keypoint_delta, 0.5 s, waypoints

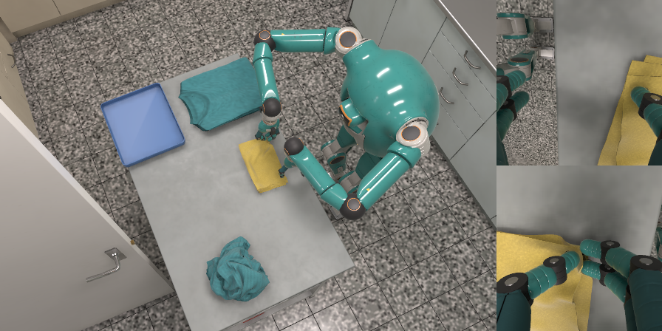R 62 1771 906, -6 100 -4, 90 7 42, 0, tips 0 -8 142, 12 9 144, -12 8 144. L 179 1767 760, 11 99 5, -90 12 -41, 105, tips 0 62 146, 12 -60 147, -12 -60 147. Base. Camera 1794, -1 92 40, 100 1 0

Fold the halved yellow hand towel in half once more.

R507494507485497493485500493t500506498i500495499m500495499 L499502500498501499506498502t500500499i500500500m500500500
